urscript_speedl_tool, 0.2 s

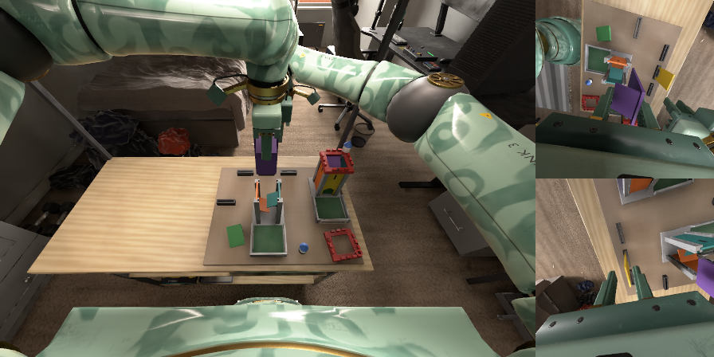R 35 369 453, 0 100 0, -1 0 -100, 29. L -3 281 300, -1 100 1, 0 -1 100, 37. Base. Head 0 53. Camera 587, 0 80 60, 100 0 0

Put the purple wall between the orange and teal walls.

speedl(in_tool([0.000, 0.000, 0.000, 0.00, 0.00, 0.02]), a=5) # right
rq_move(195) # right
speedl(in_tool([-0.019, -0.034, 0.039, 0.00, 0.00, 0.00]), a=5) # left
rq_move(193) # left
set_base([0.000, 0.000, 0.00])
set_head([0.00, 0.00])
